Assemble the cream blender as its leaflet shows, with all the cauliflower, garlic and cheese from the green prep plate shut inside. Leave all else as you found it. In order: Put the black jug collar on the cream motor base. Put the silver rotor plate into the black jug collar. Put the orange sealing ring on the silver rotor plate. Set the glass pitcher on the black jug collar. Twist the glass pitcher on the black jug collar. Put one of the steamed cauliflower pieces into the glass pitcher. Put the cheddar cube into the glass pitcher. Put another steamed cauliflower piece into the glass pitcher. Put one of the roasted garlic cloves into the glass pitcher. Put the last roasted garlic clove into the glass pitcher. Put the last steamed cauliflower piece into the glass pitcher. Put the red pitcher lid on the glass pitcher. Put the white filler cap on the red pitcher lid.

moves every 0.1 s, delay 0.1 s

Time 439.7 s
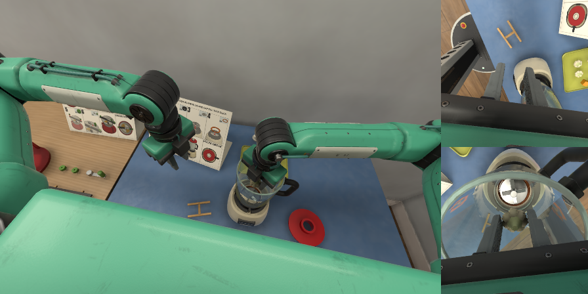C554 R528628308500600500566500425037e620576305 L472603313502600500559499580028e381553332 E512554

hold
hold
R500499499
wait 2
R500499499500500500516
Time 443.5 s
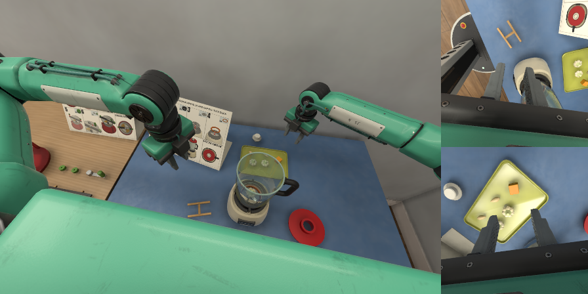C554 R575650366499600500563500422047e632581294 L472603313502600500559499580028e381552331 E512554

R499553499
R499547499
R500541498
R500533498
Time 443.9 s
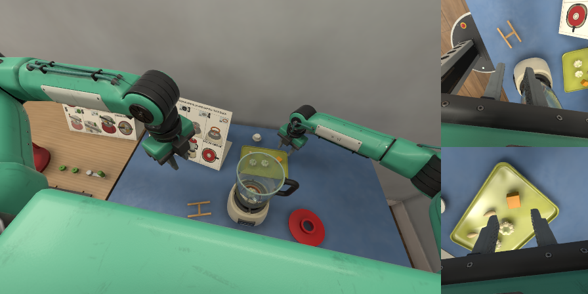C554 R574671366499600500563500422047e628590294 L472603313502600500559499580028e381552331 E512554

R499527498
R499520499
R499514499
R500507499
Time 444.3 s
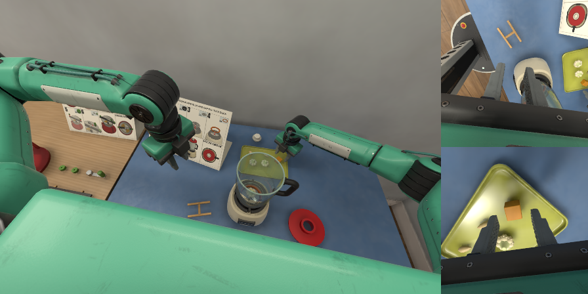C554 R574681366499600500563500422047e625594294 L472603313502600500559499580028e381552331 E512554

hold
R500499499
hold
hold
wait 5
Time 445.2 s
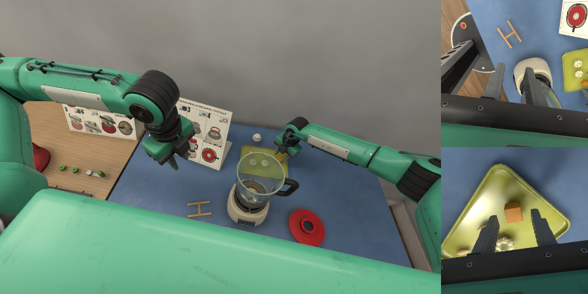C554 R574681366499600500563501422047e625595294 L472603313502600500559499580028e381552331 E512554

hold
hold
hold
hold
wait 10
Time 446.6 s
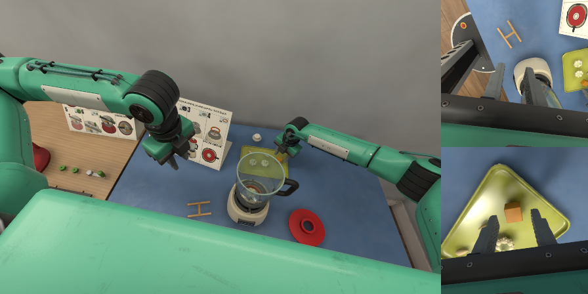C554 R574681366499600500563501422047e625595294 L472603313502600500559499580028e381552331 E512554

hold
hold
hold
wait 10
R499502499
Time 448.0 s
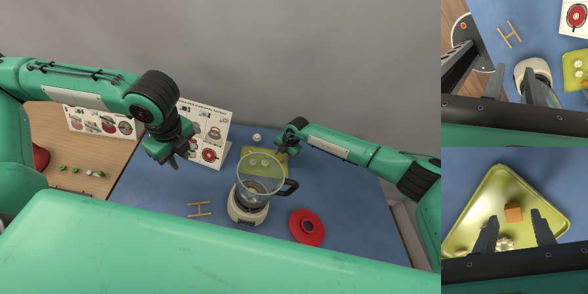C554 R574681366499600500563501422047e625595294 L472603313502600500559499580028e381552331 E512554

R499505499
R498509498
R498511498500500499500
R498512498
